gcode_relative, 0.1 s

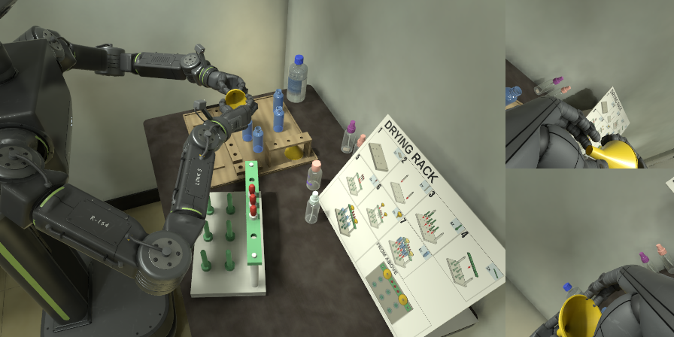R 534 47 219, 11 97 -21, 99 -11 0, 51, tips 13 7 105, 20 71 105, 5 70 105, -8 34 50, -18 34 45. L 539 100 209, -7 -98 21, -97 11 21, 19, tips 13 -24 105, 20 -55 105, 5 -56 106, -8 -34 53, -18 -34 48. Base. Camera 383 -762 875, 15 65 -75, 97 -24 -1

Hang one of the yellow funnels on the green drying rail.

T1 G91 G1 X0.0 Y0.0 Z0.0 A0.0 B0.0 C0.0 S35.7
T2 G91 G1 X0.0 Y0.0 Z0.0 A0.0 B0.0 C0.0 S19.1
T2 M100 (ring) 0.0 1.1 2.5
T2 M100 (little) 0.9 1.0 1.9
